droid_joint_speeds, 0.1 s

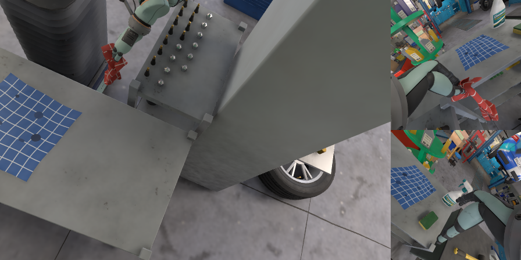R joints 142 45 -91 109 -110 93 -114, 404 24 1200, 0 0 -100, 100 0 0, 81, tips 13 -10 103, 18 89 104, 3 90 105. L joints -39 70 57 128 117 -78 41, 311 434 1038, 1 -29 -96, -100 -3 0, 0, tips 11 -28 105, 15 -41 105, 4 -40 106. Torso joints 249. Camera 775 655 1765, -43 11 -90, -33 90 27

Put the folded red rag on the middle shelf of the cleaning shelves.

[0.00, 0.00, 0.00, 0.00, 0.00, 0.00, 0.00, 0.00, 0.000, 0.000, 0.000, 0.000, 0.000, 0.000, 0.000, 0.000, 0.000, -0.07, 0.08, -0.45, 0.19, -0.89, 0.21, 0.52, 1.00, 0.000, 0.000, 0.000, 0.000, 0.000, 0.000, 0.000, 0.000, 0.000, 0.000]
